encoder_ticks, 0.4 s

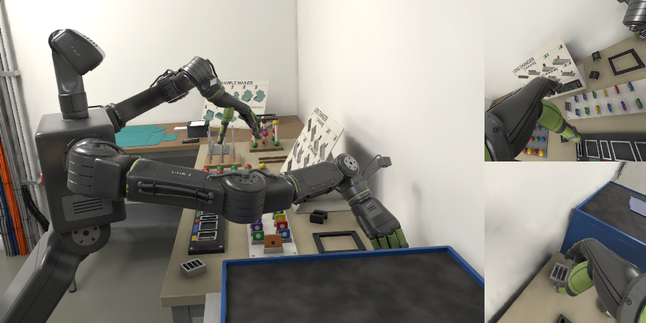R joints 77 32 -76 52 -145 88 -56, 673 -413 46, 37 -5 -93, -12 -99 0, 37, tips 15 11 125, 15 82 125, 6 44 74, -10 40 66, -21 39 60. L joints 107 18 -77 106 73 -101 84, 451 -1 263, 0 0 -100, -100 0 0, 96, tips 15 12 123, 21 -106 124, 4 -106 125, -13 -107 122, -28 -104 102. Torso joints 389. Base. Camera 40 -1137 558, 33 90 -29, 93 -36 -6
2920,2412,1183,2635,394,3050,1414,37,15,11,125,15,82,125,6,44,74,-10,40,66,-21,39,60,3265,2257,1167,3254,2879,902,3004,96,15,12,123,21,-106,124,4,-106,125,-13,-107,122,-28,-104,102,389,0,0,2048

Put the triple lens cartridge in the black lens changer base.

2918,2412,1182,2636,393,3049,1416,37,15,12,124,15,82,125,7,44,74,-10,40,66,-21,39,60,3264,2257,1167,3254,2879,903,3003,96,15,12,123,21,-106,124,4,-106,125,-13,-107,122,-28,-104,102,389,0,0,2048
